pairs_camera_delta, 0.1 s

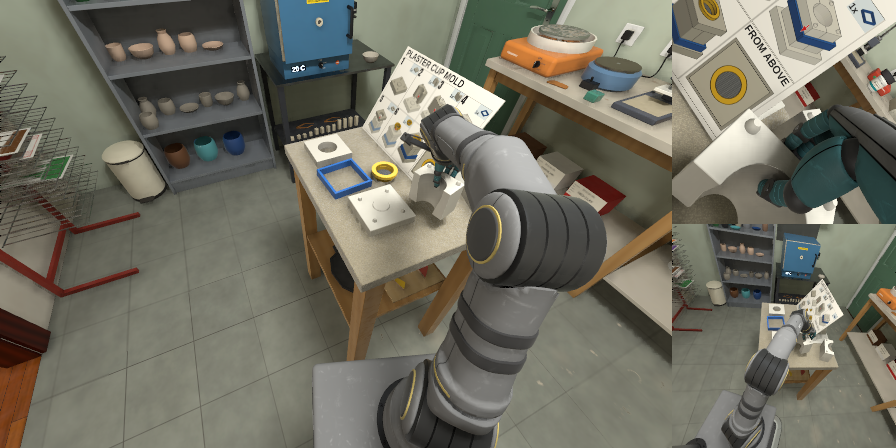R 266 -109 703, -2 66 75, 78 -46 42, 17, tips 13 24 104, 17 53 105, 3 54 105. Base. Head -5 49. Camera 581, 0 -65 -76

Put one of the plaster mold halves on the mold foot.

position x=-61 y=-15 z=+2 rotation rx=-0.6 ry=+5.2 rz=+7.5 grip=-15 thumb thumb_x=+2 thumb_y=+18 thumb_z=-6 index index_x=-1 index_y=-13 index_z=-5 middle middle_x=+0 middle_y=-5 middle_z=-2 | base forward=+0 left=+0 turn_left=+0.0 | head pan=-0.1 tilt=+0.0
